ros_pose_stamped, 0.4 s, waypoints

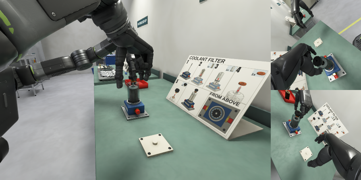R 540 -153 1089, 0 0 -100, 86 50 0, 83, tips 15 -3 125, 24 96 126, 6 96 125, -10 40 66, -21 39 60. L 606 88 1044, 0 0 -100, 4 100 0, 37, tips 15 -11 124, 15 -82 125, 7 -43 74, -10 -41 65, -21 -39 59. Camera 440 -517 1183, 27 91 -32, 96 -29 -3
right_pose: {position: {x: 0.5401, y: -0.1532, z: 1.0888}, orientation: {x: -0.498, y: -0.867, z: -0.002, w: 0.001}}
right_gripper: {position: 0.0835}
right_thumb: {thumb_x: 0.0155, thumb_y: -0.0026, thumb_z: 0.1246}
right_index: {index_x: 0.0242, index_y: 0.0957, index_z: 0.1258}
right_middle: {middle_x: 0.0063, middle_y: 0.0961, middle_z: 0.1254}
right_ring: {ring_x: -0.0096, ring_y: 0.0403, ring_z: 0.0660}
right_little: {little_x: -0.0214, little_y: 0.0391, little_z: 0.0596}
left_pose: {position: {x: 0.6059, y: 0.0883, z: 1.0438}, orientation: {x: -0.020, y: -1.000, z: -0.002, w: 0.001}}
left_gripper: {position: 0.0372}
left_thumb: {thumb_x: 0.0154, thumb_y: -0.0105, thumb_z: 0.1239}
left_index: {index_x: 0.0152, index_y: -0.0820, index_z: 0.1252}
left_middle: {middle_x: 0.0067, middle_y: -0.0434, middle_z: 0.0743}
left_ring: {ring_x: -0.0100, ring_y: -0.0406, ring_z: 0.0654}
left_little: {little_x: -0.0214, little_y: -0.0389, little_z: 0.0590}

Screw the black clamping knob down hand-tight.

right_pose: {position: {x: 0.5398, y: -0.1525, z: 1.0890}, orientation: {x: -0.498, y: -0.867, z: -0.003, w: 0.001}}
right_gripper: {position: 0.0839}
right_thumb: {thumb_x: 0.0156, thumb_y: -0.0025, thumb_z: 0.1246}
right_index: {index_x: 0.0242, index_y: 0.0959, index_z: 0.1258}
right_middle: {middle_x: 0.0062, middle_y: 0.0963, middle_z: 0.1253}
right_ring: {ring_x: -0.0096, ring_y: 0.0395, ring_z: 0.0654}
right_little: {little_x: -0.0208, little_y: 0.0395, little_z: 0.0591}
left_pose: {position: {x: 0.6067, y: 0.0892, z: 1.0435}, orientation: {x: 0.226, y: -0.974, z: 0.001, w: -0.003}}
left_gripper: {position: 0.0375}
left_thumb: {thumb_x: 0.0151, thumb_y: -0.0102, thumb_z: 0.1241}
left_index: {index_x: 0.0154, index_y: -0.0821, index_z: 0.1252}
left_middle: {middle_x: 0.0067, middle_y: -0.0434, middle_z: 0.0745}
left_ring: {ring_x: -0.0100, ring_y: -0.0406, ring_z: 0.0650}
left_little: {little_x: -0.0211, little_y: -0.0391, little_z: 0.0593}
